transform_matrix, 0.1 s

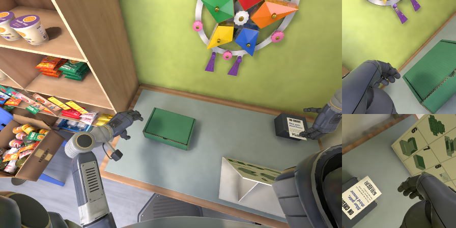R 355 -604 1061, 50 -3 -86, -86 6 -50, 83, tips 15 -2 124, 21 96 125, 4 96 125, -12 96 122, -28 97 106. L 420 122 1022, 26 -22 -94, -73 60 -34, 78, tips 15 0 124, 21 -94 125, 4 -93 125, -13 -94 122, -28 -95 107. Base. Head -6 57. Camera 103 -5 1607, 54 -6 -84, -10 -99 0
right matrix: -0.068 -0.861 0.504 0.355 -0.998 0.059 -0.034 -0.604 0.000 -0.505 -0.863 1.061; gripper: 0.083; thumb: 0.015 -0.002 0.124; index: 0.021 0.096 0.125; middle: 0.004 0.096 0.125; ring: -0.012 0.096 0.122; little: -0.028 0.097 0.106
left matrix: -0.634 -0.729 0.260 0.420 -0.774 0.595 -0.216 0.122 0.003 -0.338 -0.941 1.022; gripper: 0.078; thumb: 0.015 0.000 0.124; index: 0.021 -0.094 0.125; middle: 0.004 -0.093 0.125; ring: -0.013 -0.094 0.122; little: -0.028 -0.095 0.107
base: 0.000 0.000 0.000
head: -0.100 0.999

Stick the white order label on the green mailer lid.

right matrix: -0.069 -0.861 0.504 0.353 -0.998 0.061 -0.032 -0.607 -0.003 -0.505 -0.863 1.060; index: 0.021 0.096 0.126; middle: 0.004 0.095 0.125; little: -0.027 0.097 0.106
left matrix: -0.635 -0.728 0.261 0.418 -0.773 0.597 -0.215 0.119 0.001 -0.338 -0.941 1.024
